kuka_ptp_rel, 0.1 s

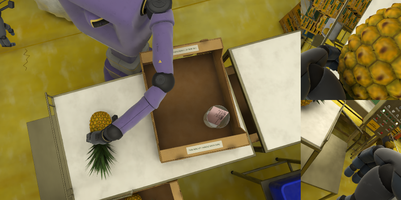R joints 123 71 -114 122 88 -57 25, 428 -283 233, 0 -1 -100, 88 48 0, 34, tips 17 15 106, 26 65 107, 7 65 107. L joints 87 37 -106 60 116 -38 -50, 628 270 62, 17 11 -98, -55 83 0, 83, tips 17 31 91, 26 -84 107, 7 -84 107. Torso joints 590. Camera 530 497 1228, -16 -9 -98, -49 87 0

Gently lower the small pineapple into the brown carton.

R: GRIP(34.3)
L: GRIP(72.4)
L: SET_thumb({thumb_x 0.0, thumb_y -9.3, thumb_z 4.7})
L: SET_index({index_x 0.0, index_y 9.5, index_z -1.1})
L: SET_middle({middle_x 0.0, middle_y 5.0, middle_z -0.1})
